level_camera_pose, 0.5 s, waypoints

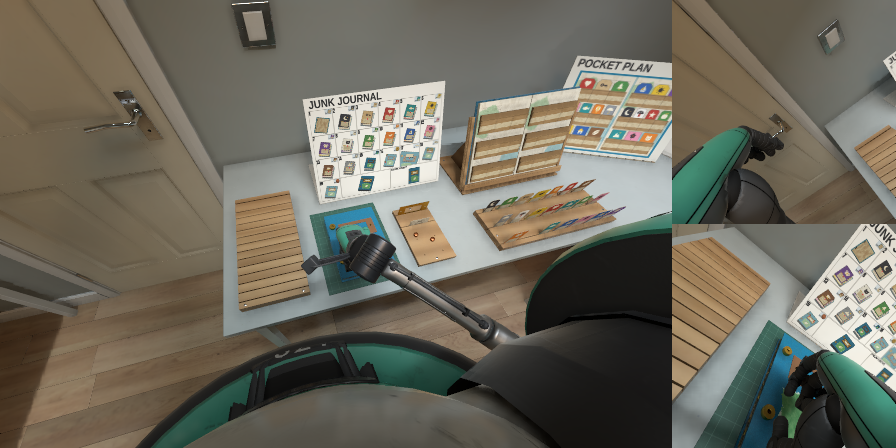R 26 546 273, 0 100 0, -19 0 98, 13, tips 17 27 107, 18 66 108, 6 44 74, -10 40 66, -21 39 59. L -363 72 242, 0 100 0, 25 0 -97, 96, tips 15 12 123, 21 -106 124, 4 -106 125, -13 -107 122, -28 -104 102. Base. Head -14 54. Camera 579, 1 83 56, 100 -1 0
R507637318500600500481500598013t500500500i500500500m500500500r500500500l500500500 L409518311500600500525500403096t500500500i500500500m500500500r500500500l500500500 B500500500 E500500

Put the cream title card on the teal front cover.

R506636318500600500480500598056t502475518i502530518m498525543 L409518310500600500525500403096 E500499
